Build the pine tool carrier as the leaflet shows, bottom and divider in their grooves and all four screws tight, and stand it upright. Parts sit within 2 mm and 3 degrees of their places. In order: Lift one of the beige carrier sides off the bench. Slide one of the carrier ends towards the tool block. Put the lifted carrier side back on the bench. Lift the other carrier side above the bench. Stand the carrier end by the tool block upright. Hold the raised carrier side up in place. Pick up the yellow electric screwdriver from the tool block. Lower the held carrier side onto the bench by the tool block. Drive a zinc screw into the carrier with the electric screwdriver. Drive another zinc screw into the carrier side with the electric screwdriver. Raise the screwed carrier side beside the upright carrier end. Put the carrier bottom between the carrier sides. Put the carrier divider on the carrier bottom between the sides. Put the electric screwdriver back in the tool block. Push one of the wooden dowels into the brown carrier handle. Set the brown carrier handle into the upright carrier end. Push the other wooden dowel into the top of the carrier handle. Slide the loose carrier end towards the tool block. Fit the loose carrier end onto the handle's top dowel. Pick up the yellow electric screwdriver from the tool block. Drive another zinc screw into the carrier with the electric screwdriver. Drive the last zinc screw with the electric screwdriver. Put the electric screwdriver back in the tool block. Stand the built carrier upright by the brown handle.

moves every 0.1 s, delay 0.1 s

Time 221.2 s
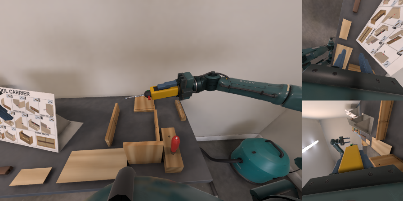C540 R509567341403517482514597519042e615545298 L381575304501600498481502598040e368542235 E489540

R509504510509490491500
R509503509510490491500
R511504507510491491500
R512504508510491491500
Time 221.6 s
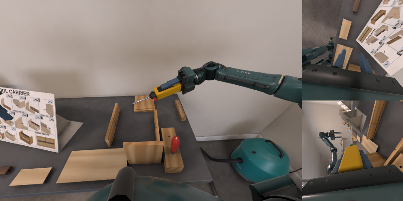C540 R513569345410534471523591535042e611542302 L381575304501600498481502598040e368542235 E489540

R512504508510491491500
R512504510510490491500
R512504510510490491500
R511503511510490491500
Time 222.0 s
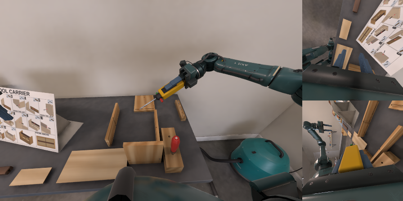C540 R519571349421550466529581552042e607539306 L381575304501600498481502598040e368542235 E489540

R512503509510491491500
R512503509510491491500
R511503510510490491500e488488507
R511504510510490491500
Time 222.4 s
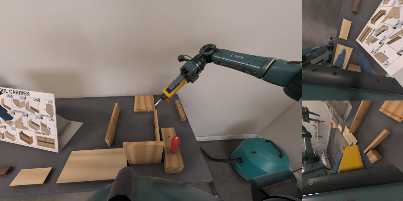C540 R524573353434566464530568567042e602535310 L381575304501600498481502598040e368542235 E489540

R513503510510491491500
R513502511510491490500
R512502511510490490500
R512503511510490491500
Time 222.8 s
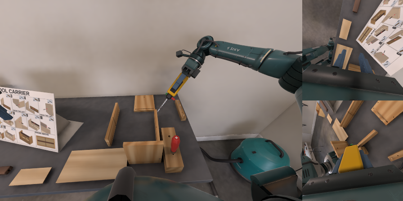C540 R529574358449579466528552581042e597531312 L381574304501600498481502598040e368542235 E489540

R512504511510490491500
R513503511510490491500
R513502511510490491500
R513503512510491491500
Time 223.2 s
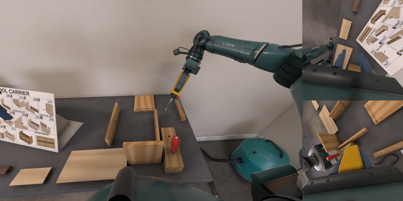C540 R535576363466590473521536591042e594528313 L381574304501600498481502598040e368542235 E489540

R513503512510491491500
R513502513510490491500
R511501512510490490500
R511501512510491490500
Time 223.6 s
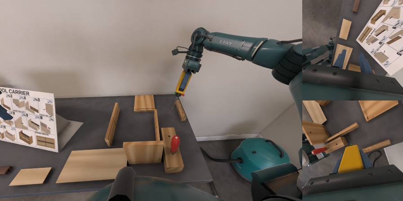C540 R540577369482597483511519597042e592526314 L381574304501600498481502598040e368542235 E489540

R512502512510491491500
R512504512509491492500
R511506513507492493500
R510508513505495495500
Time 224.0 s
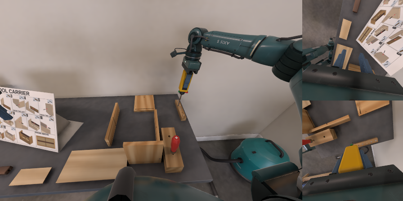C540 R545579374496600495499505600042e591525314 L381574304501600498481502598040e368542235 E489540

R508511511504497496500
R508515509503498498500
R508516509
R508517509e496505504
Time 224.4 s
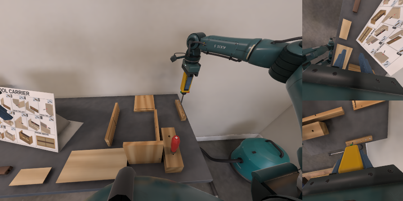C540 R549585379501600500495500600042e591527315 L381574304501600498481502598040e368542235 E489540

R506517509
R504514508
R503511506
R502507504
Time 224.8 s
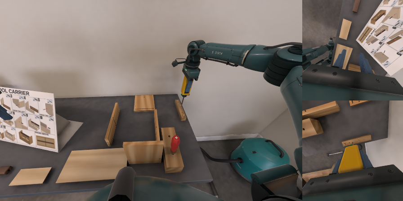C540 R552592382501600500495500600042e589530316 L381574304501600498481502598040e368542235 E489540

R501503503
hold
R500499500
hold
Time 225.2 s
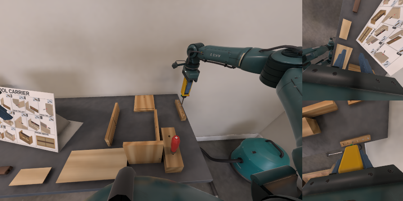C540 R552594383501600500495500600042e588530316 L381574304501600498481502598040e368542235 E489540

hold
hold
R501500500
R501501500
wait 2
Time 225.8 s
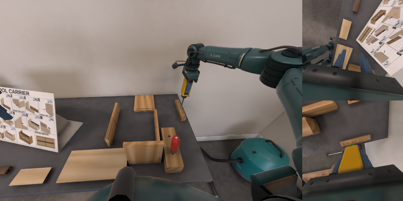C540 R552594383501600500495500600042e588531316 L381574304501600498481502598040e368542235 E489540

hold
hold
hold
hold
hold
hold
hold
R500498500
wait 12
R500500500
hold
R500501500
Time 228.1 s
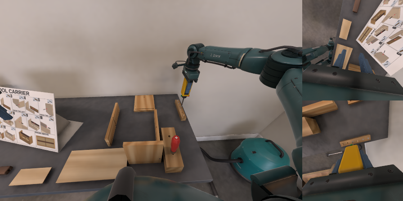C540 R552594384501600500495500600042e588531316 L381574304501600498481502598040e368542235 E489540

R500501500
R500501500
R500500500
R500500499
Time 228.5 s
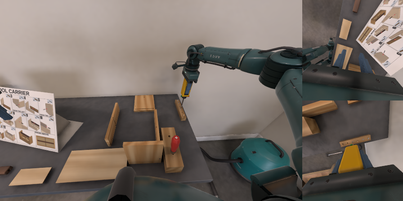C540 R552595384501600500495500600042e588531317 L381574304501600498481502598040e368542235 E489540

R500501499
R500501500
R500501500
hold
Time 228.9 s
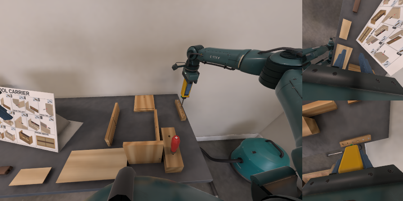C540 R552596384501600500495500600042e588532317 L381574304501600498481502598040e368542235 E489540

R500501500
R500501500
R500501499
R500501499
